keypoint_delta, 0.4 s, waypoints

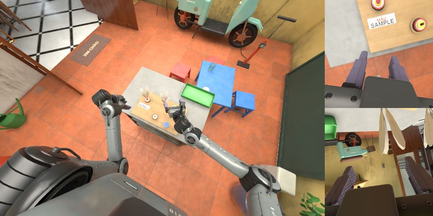R 70 666 301, -17 47 87, -99 -7 -15, 94. L -242 676 285, 27 94 22, 64 0 -77, 42. Camera 868, 0 93 36, 100 0 0

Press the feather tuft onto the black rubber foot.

R494513475470489513478505477 L500500500
